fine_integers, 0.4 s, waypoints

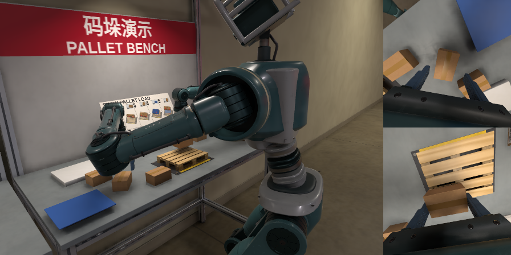R 438 -164 87, 0 0 -100, 28 96 0, 82. L 493 184 74, 0 1 -100, 85 52 0, 81. Base. Camera -171 790 444, 49 -83 -26, -87 -50 -4
43802,-16358,8675,4408,31086,36,8214,49299,18429,7379,-15347,-27367,-87,8100,0,0,0

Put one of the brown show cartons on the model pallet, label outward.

43812,-16371,8257,4373,31094,-29,7636,49313,18430,6876,-15235,-27458,-69,7100,-3,-5,-1
